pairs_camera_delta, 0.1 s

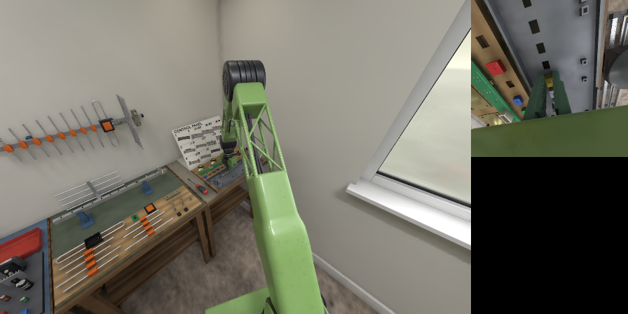R -45 106 1086, 1 83 56, 71 39 -58, 13. Base. Camera 701, 0 -83 -56

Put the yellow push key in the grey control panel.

position x=-1 y=+0 z=+0 grip=+14 | base forward=+0 left=+0 turn_left=+0.0
